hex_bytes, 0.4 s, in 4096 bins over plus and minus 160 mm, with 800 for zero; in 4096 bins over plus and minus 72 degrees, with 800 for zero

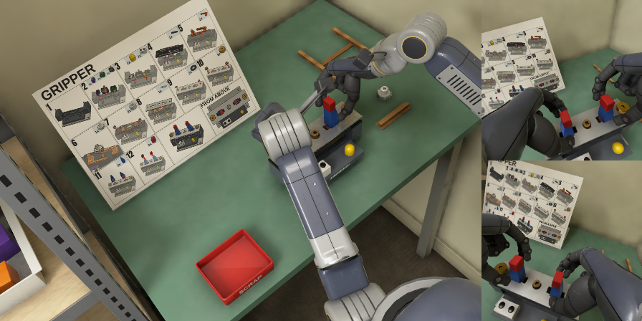R 59 799 716, -34 91 -26, -60 0 80, 40, tips 15 19 125, 24 74 125, 6 74 125, -10 40 66, -22 39 59. L -18 799 658, 34 91 25, 60 0 -80, 40, tips 15 -20 125, 24 -74 125, 6 -74 125, -10 -40 66, -21 -39 59. Base. Camera 940, -13 79 60, 99 16 0

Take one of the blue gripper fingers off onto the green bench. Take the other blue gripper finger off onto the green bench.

786801909800800800B6880281A7FE8007EF8008007F180080180F80880A8007FF7897F690B800800800B0980279B7F07FD8277FE8008257F18017FE7EF800800800800800800
